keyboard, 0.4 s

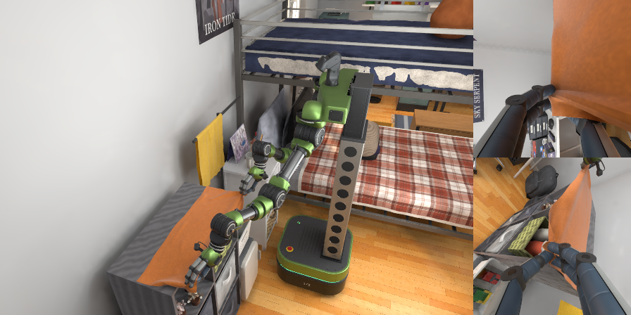R 3 1022 1269, -59 55 -59, -54 -81 -21, 0, tips 0 -6 146, 12 1 147, -12 3 147. L -199 1016 747, -61 35 -71, 23 94 26, 0, tips 0 4 146, 12 -4 147, -12 -3 147. Camera 1985, -2 54 84, 100 3 0

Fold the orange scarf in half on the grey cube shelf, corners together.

R> d3 r1 w4 L> s1
